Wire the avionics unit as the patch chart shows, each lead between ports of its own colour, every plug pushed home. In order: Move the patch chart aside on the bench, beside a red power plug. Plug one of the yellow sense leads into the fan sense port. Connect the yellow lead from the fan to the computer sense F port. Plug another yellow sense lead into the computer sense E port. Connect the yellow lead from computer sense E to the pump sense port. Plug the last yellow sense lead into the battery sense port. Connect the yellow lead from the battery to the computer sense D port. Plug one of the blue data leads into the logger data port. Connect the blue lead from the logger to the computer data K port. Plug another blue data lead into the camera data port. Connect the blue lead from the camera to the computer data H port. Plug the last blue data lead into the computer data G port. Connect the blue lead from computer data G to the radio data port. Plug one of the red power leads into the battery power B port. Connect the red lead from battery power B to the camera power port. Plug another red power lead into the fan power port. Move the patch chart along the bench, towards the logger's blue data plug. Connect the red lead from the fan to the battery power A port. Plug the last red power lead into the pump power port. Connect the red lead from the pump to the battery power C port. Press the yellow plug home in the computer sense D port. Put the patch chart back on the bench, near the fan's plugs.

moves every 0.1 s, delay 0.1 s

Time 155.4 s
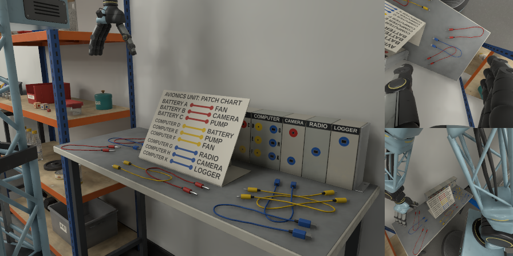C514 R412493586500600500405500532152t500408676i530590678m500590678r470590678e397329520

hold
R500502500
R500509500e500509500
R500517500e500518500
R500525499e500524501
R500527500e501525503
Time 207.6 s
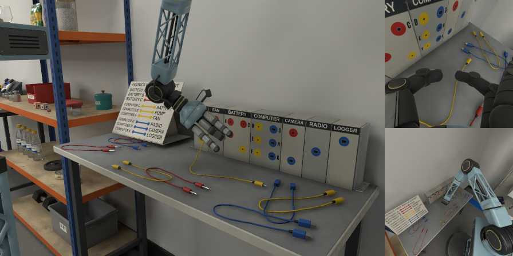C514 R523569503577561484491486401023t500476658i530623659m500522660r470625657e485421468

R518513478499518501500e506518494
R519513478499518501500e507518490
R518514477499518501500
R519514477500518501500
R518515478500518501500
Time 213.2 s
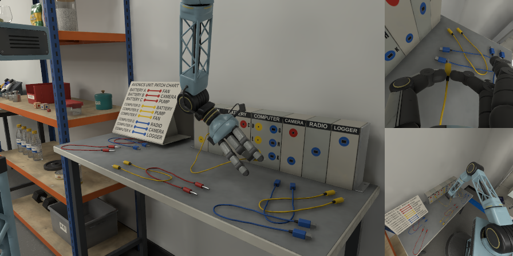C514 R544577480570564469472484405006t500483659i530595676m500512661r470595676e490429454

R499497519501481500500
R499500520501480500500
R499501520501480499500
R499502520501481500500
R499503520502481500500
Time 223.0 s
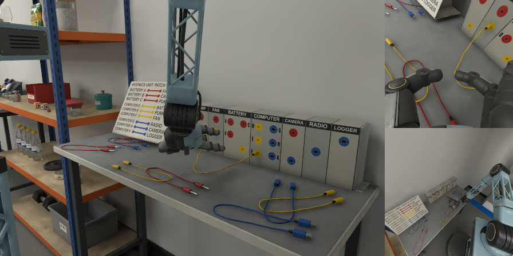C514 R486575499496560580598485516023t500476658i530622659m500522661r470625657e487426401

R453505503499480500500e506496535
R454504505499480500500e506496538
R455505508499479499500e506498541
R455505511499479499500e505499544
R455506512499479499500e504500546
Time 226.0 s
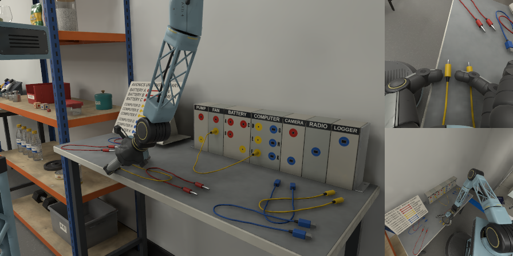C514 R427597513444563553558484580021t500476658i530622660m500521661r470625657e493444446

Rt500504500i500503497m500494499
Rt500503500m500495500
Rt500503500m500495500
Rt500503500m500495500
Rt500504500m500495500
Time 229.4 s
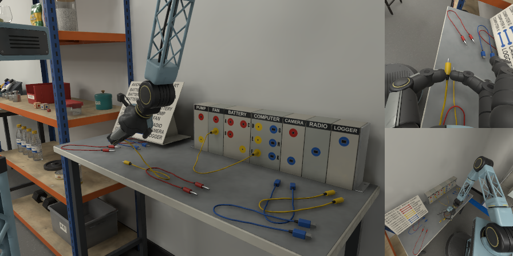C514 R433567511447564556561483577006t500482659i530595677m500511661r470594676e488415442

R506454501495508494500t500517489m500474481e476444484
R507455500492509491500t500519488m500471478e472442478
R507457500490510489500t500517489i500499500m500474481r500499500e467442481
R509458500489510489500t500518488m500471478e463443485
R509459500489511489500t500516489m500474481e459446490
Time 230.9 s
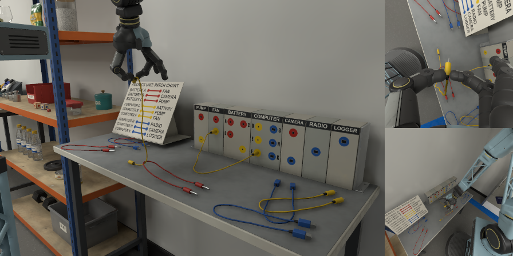C514 R449515511498592538587483547005t500482659i530595677m500511661r470594676e429344448

R520461499500516500500e446477506
R521459500500517500500e448481502
R521460500499518500500e453485498
R521462499499519500500
R520464499500519500500
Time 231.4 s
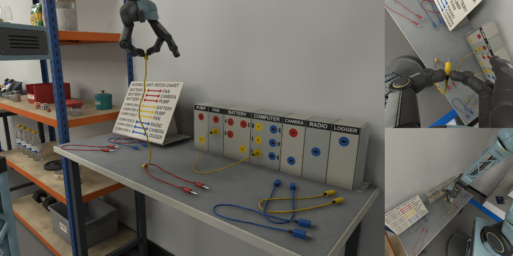C514 R459495510509592537596483520006t500482659i530595677m500511661r470594676e403334450

R515473499500514500500
R508485500500508500500
R504495501
R502497500499502500500t500520486i500499500m500470477e495499504
R501497500499502500500t500517488i500496501m500474481r500496502e494499504
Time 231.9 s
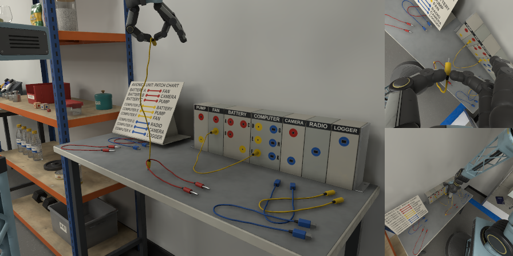C514 R465485510515592535598483503006t500482659i530594677m500511661r470594676e392331448

R501496501500502500500t500514491i500494502m500479486r500492503e494499503
R502497500500502500500t500511493m500483489r500495502e494500503
R503497499500502500500i500501500r500501500e494500505
R502497500500502500500i500503499r500504499e493500506
R501497500500502499500e493499507
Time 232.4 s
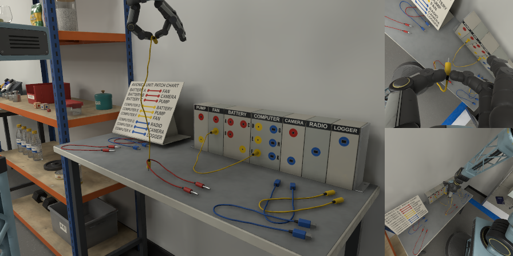C514 R466483510516593534599483499006t500482659i530590678m500511661r470591678e389330450

R501496500500502499500i500503499r500502499e493499506
R502496500500502500500e493500506
R502497500499502500500e493501507
R502498500499502500500e493501508
R502497500500502500500e494500508
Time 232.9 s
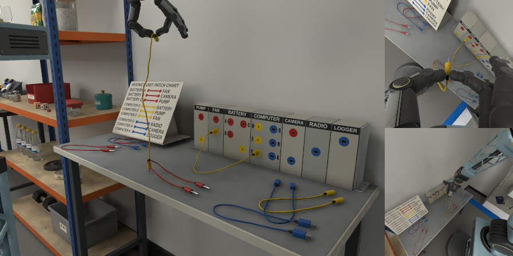C514 R467481510518593533598482495006t500482659i530594677m500511661r470593677e386330453

R502496500500502500500e493500508
R502496500500502500500e492500507
R501496500e493501506
R501498500500501500500
hold
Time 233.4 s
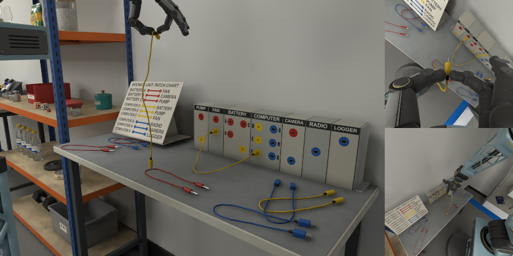C514 R468479510519593533598482493006t500482659i530594677m500511661r470593677e382330457

hold
hold
hold
hold
hold
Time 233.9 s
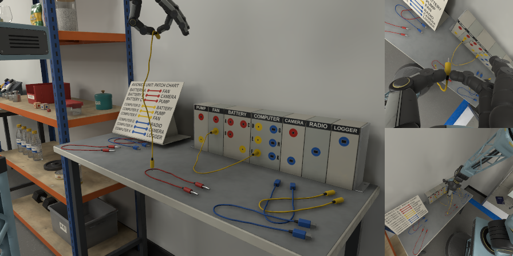C514 R468480510519593533598483492006t500482659i530594677m500511661r470593677e382330457

hold
hold
hold
hold
hold
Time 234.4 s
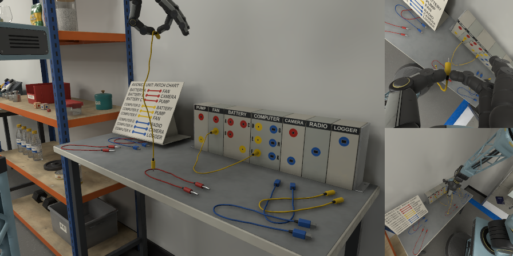C514 R468480510519593533598483492006t500482659i530594677m500511661r470593677e382330457

hold
hold
hold
hold
hold
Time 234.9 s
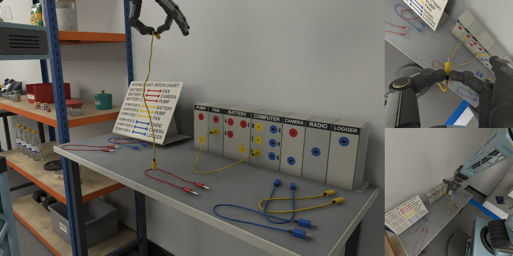C514 R468480510519593533598483492006t500482659i530594677m500511661r470593677e382330457

hold
hold
hold
hold
hold
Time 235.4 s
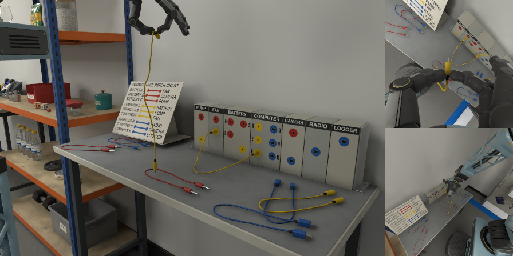C514 R468480510519593533598483492006t500482659i530594677m500511661r470593677e382330457

hold
hold
hold
hold
hold
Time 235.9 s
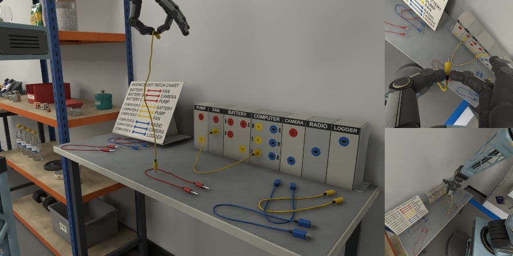C514 R468480510519593533598483492006t500482659i530594677m500511661r470593677e382330457

hold
Rm500484490r500501499
hold
hold
hold
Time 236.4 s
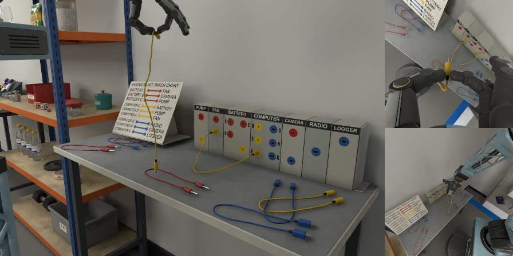C514 R468480510519593533598483492006t500482659i530594677m500511661r470594676e382330457

R499500508500501500500e496502511
R499501516500502500500e492505523
R498502522500503500500e489507530
R498502525500503500500e486509536
R499502528500504500500e481512544
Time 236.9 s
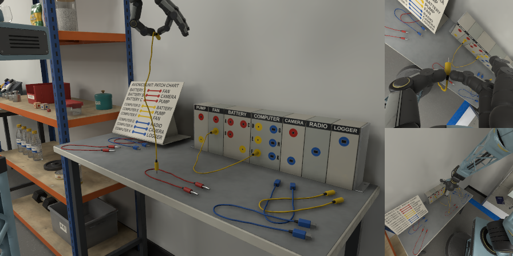C514 R467480516520593532598483489006t500482659i530594677m500511661r470594676e379332465

R499502531500504501500t500513491m500481487e476517552
R499503531500504500500t500512492m500483489e474521553
R501504527500504500500t500514490m500479486e478522547
R503505522501503500500t500516489m500476484e482522542
R505506520501503500500t500514491i500499500m500480487r500498501e483525542
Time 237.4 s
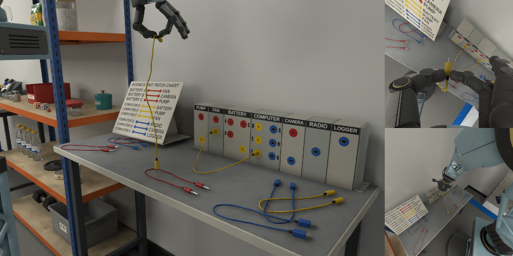C514 R467482531521593530597484482006t500482659i530594677m500511661r470594676e368341490

R505506521500503500500t500511492i500498500m500484490e480530546
R509512519500504500500i500499500r500499501e488534548
R522523513501505500500i500501500e509533544
R536532502501507500500t500512492m500482489r500501500e530530537
R542535491501508501500t500514490i500501499m500479486
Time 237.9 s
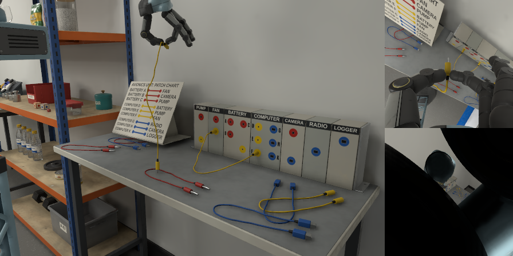C514 R474489540523593529595484475006t500482659i530593677m500511661r470593677e362357513

R540533482501508501500t500516489m500476483
R537532477501508500500t500518488m500473481
R537533475501508500500t500520486i500501500m500471478
R538534475500508500500t500522484m500468475
R538534477500508500500
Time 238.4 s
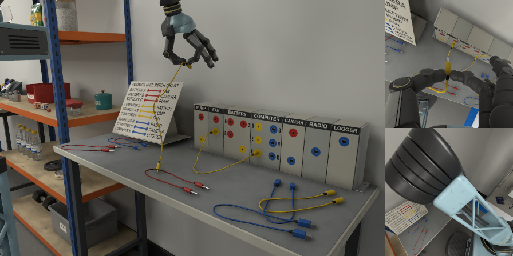C514 R494507530525593526591486461006t500482659i530594676m500511661r470594677e384370526

R537535478501507500500
R536536479502507499500e544532511
R536537479505507498500e545533508
R536538481507507496500e546534505
R535538481509507494500e547536502
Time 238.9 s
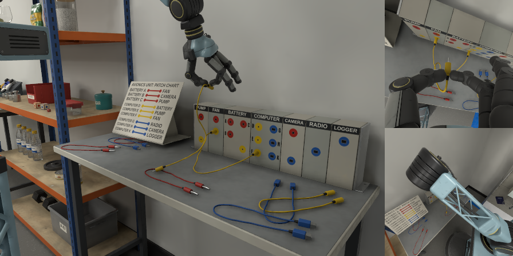C514 R513526520529592527586487450006t500482659i530594676m500511661r470594677e407386533

R535539482511507493500e545541502
R534540483513506492500e545547501
R534541484513506491500e544552500
R534542485514506489500e542555498
R533542486514506489500e540557495
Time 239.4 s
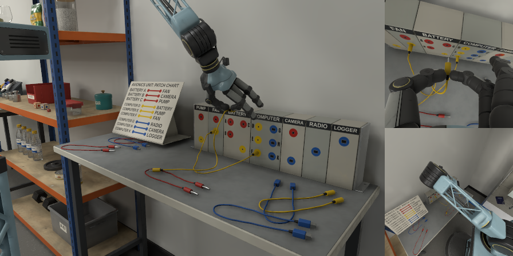C514 R532546512543581540578488439005t500483659i530594676m500511661r470594677e430408533

R532542486513506489500e537560493
R530539489511506491500e535548487
R526538493507506493500e530538485
R522532497505506496500e520529489
R515527503503504498500e510526496
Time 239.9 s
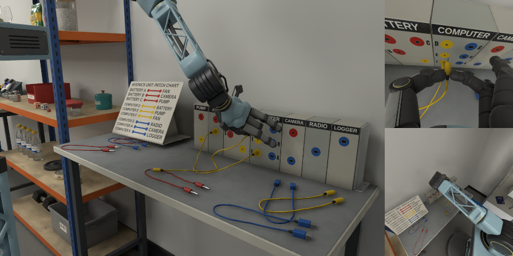C514 R547567507558566548570489429005t500483659i530594676m500511661r470594677e449434528

R509519505
R504509504500501499500
Rt500521485m500469477
Rt500518487i500497501m500474481r500497501
Rt500515490i500493503m500479486r500494502
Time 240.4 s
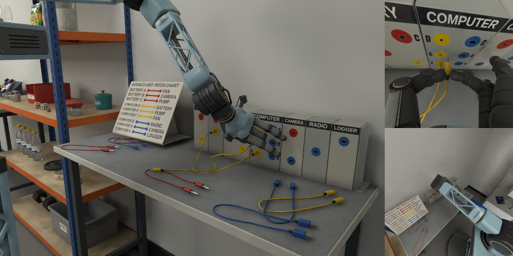C514 R551573508561564547568489427005t500483659i530594676m500511661r470594677e452442527

Rt500511492i500494502m500484490
R499500500i500499500r500499500
R496502506i500503499r500503499
R493505513
R495505513i500504499r500503499
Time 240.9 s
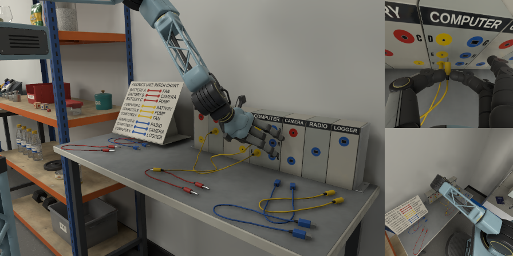C514 R550574510561564547568490427006t500482659i530591678m500511661r470591678e451442527

R500502508
R503500503
R503499503
R502500503
R502500503
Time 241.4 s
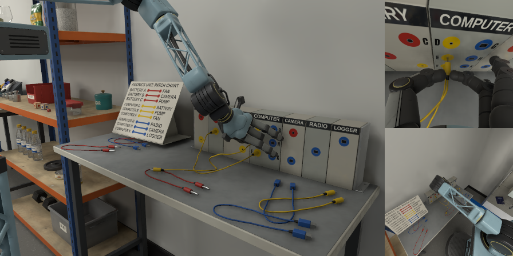C514 R550575513561564547568489427006t500482659i530594677m500511661r470593677e450442528

R502500502r500502499
Rt500512492m500482489
Rt500514490m500479486
Rt500516489m500476484
R501499501501500499500t500519487m500472480
R501499501504499496500t500521485m500469476e501510500
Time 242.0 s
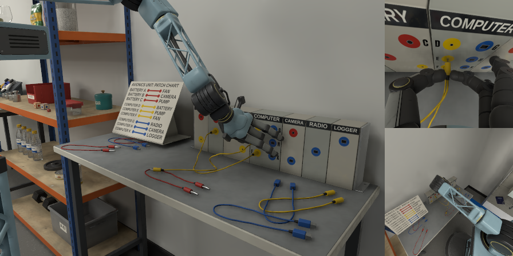C514 R550575513561564547568489427006t500483658i530594677m500512661r470594676e450442528

R501499501508497492500m500468475
R501500500510497490500
R501498501511496489500t500521484
R502498501511496489500
R502499502511496489500e511528492
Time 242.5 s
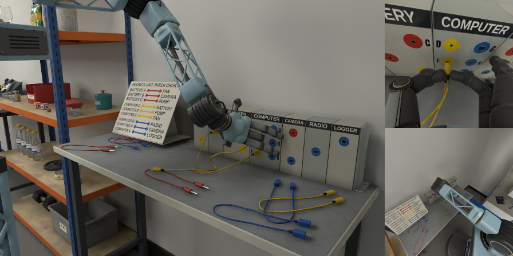C514 R550574514566550557569490429005t500483658i530594677m500512661r470594676e453450527

R502501501511496489500
R502501503511496490500
R504500504508498493500
R505500506
R506499508
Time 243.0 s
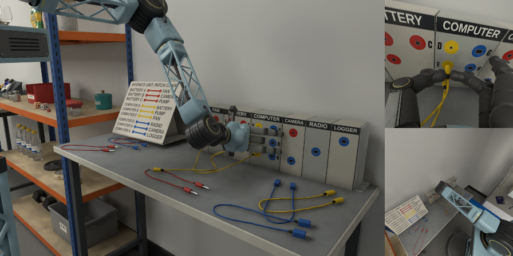C514 R551573514568529567572489431005t500483658i530594677m500512661r470594676e458462521

R507499509
R509499510t500520486m500467474
R509499510
hold
R507499509
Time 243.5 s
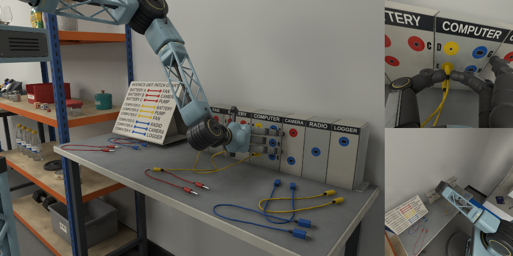C514 R552574515569527567572490431006t500482658i530594677m500512661r470594676e458462521

hold
hold
R503499505
R500499501t500516490m500474482
R500499501t500506497m500490495
Rt500500499m500499500
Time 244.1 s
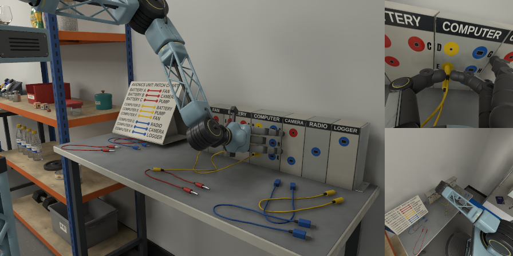C514 R552574515569527567572490431006t500482658i530594677m500511661r470594676e459462521

Rt500499500m500501500
hold
Rt500498500m500502500
Rt500496500m500504500
R500500500t500493500i500506497m500510500r500510495
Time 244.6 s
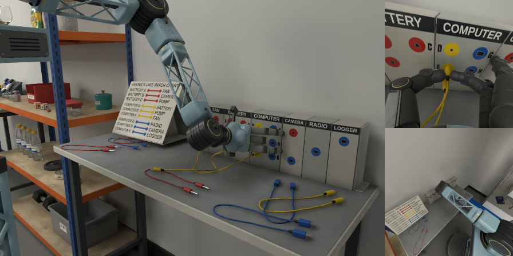C514 R552573516569527567571490431008t500481658i530595676m500512661r470594676e458462521

Rt500495500i500514492m500508499r500517491
Rt500498500i500528482r500517490
Ri500521486r500516489
Rt500501500i500514490r500513490
R499499499r500510493
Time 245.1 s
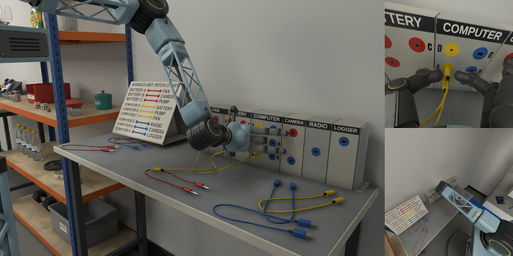C514 R552573516569527567572490431022t500476658i530619662m500521660r470613666e459462521

R495494495496500504500i500503497r500506495
R491488490491501508500r500503498
R488484488489501511500i500503497
R487483487488502511500r500504496e484464514
R488484487488502511500r500503497e483464513
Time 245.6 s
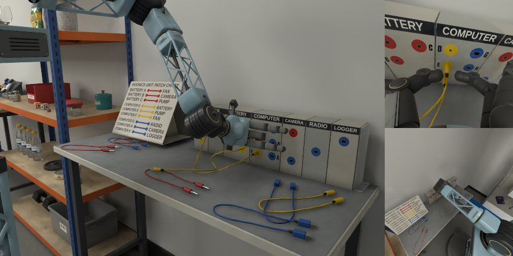C514 R549570512566539564572490431021t500477658i530621660m500521660r470622659e456453524

R489484488488501510500i500504496e484466511
R492489492492501507500r500504497
hold
Ri500503497r500502498
hold
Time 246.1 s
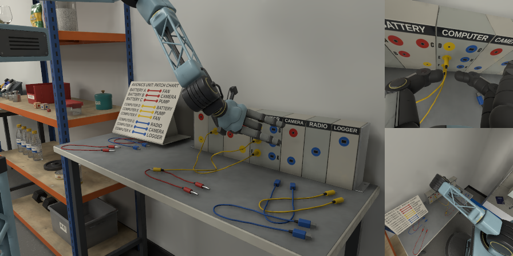C514 R544564507561557555572489431021t500477658i530622659m500521660r470624657e450440528

R499499500500498500500t500498500i500503497m500501500
R496493499500492500500
R492489499499485500500
R485491498499481500500i500503497e508505494
R480496499499479500500e509512493
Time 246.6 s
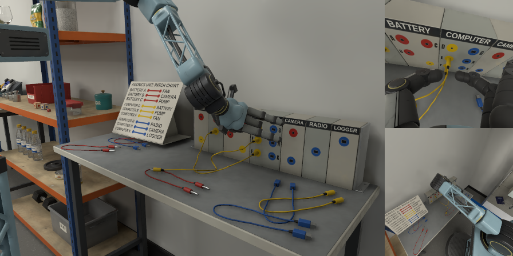C514 R543562507555557560578489439024t500475658i530621660m500522660r470625657e452439527

R477501500500479501500e508515495
R477502499500479501500i500503497
R477502499500479500500
R477503499500479500500i500503497
R477503500500479500500i500503497e506518498
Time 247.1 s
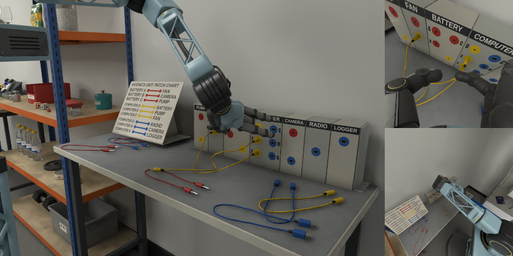C514 R531562507531559575595488471024t500475658i530619662m500522660r470625657e455446524

R478503499500480500500i500503497e503519498
R486502501500487500500i500507494
hold
Ri500508493
Ri500503497
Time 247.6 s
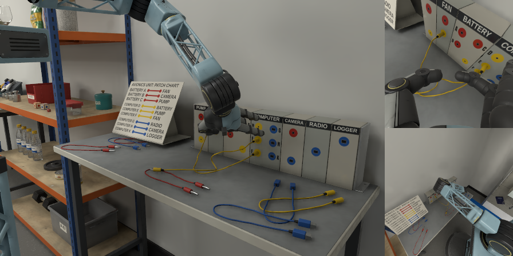C514 R522563507511559580599487496024t500475658i530622660m500522660r470625657e456452524

R499499500500498500500
R493494500500492500500e504496496
R486489499500485500500e508485492
R479492498499481499500e512479487
R474500498499480499500e513479485
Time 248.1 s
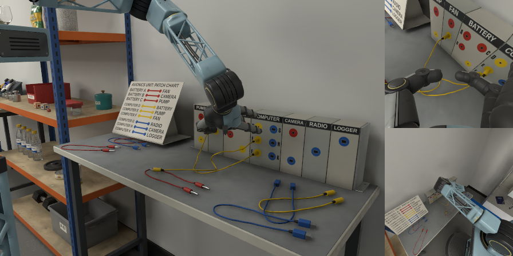C514 R519561507503559581599487506024t500475658i530625657m500522660r470625657e458450522

R471505498499479500500e513481484
R470506498499479500500e511484486
R471507498499479499500e505495494
R471508498499479499500e502497497
R470508499499479500500e501497498
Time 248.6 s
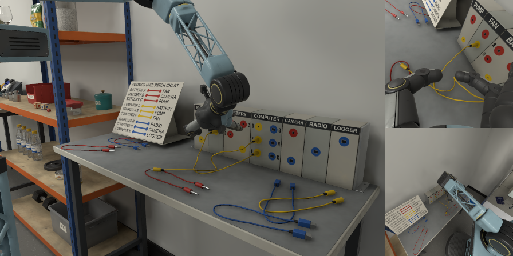C514 R504562506476560576590485540024t500475658i530625657m500522660r470625657e463442516

R471507498499479500500e498500502
R471508498499479499500e492508510
R470510500500480499500e488514515
R470511500500480499500
R471512499499480500500
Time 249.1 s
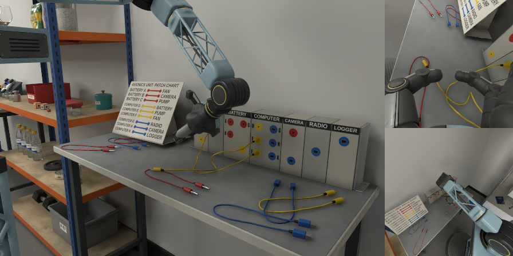C514 R489567505452562562570484570024t500475658i530625657m500522660r470625657e460444519

R473514499499479500500
R475517500500479499500
R482523500500480499500
R491527501500480499500
R498529501500481499500
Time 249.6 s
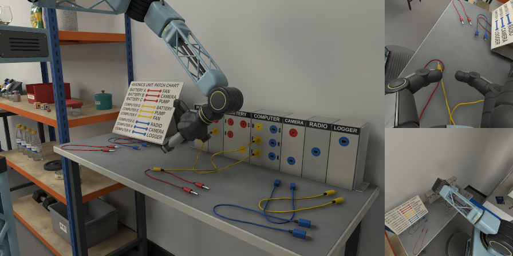C514 R475575505434563542541483590024t500475658i530625657m500522660r470625657e453453526

R500527502500483499500
R500517501500490499500
R499506500500496500500
hold
hold
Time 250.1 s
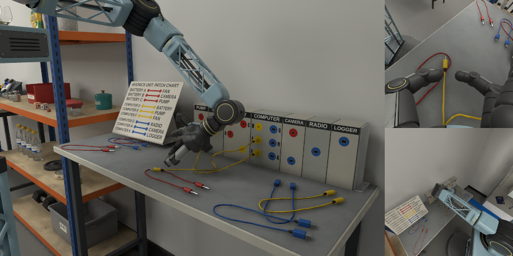C514 R474586505426563525518482597024t500475658i530625657m500522660r470625657e451463528

R489502498
R479505496
R475510496
R480514497e490509507
R488517498500501500500
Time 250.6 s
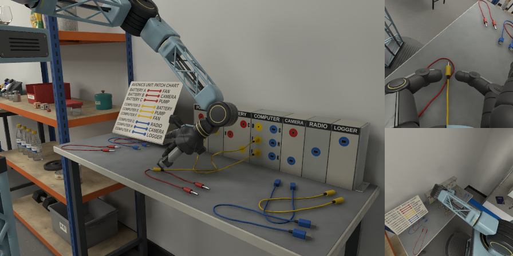C514 R468588504427563525518482597024t500475658i530625657m500522660r470625657e448463530

R494517498
R498514499
R500511500
R500507503
R501505506
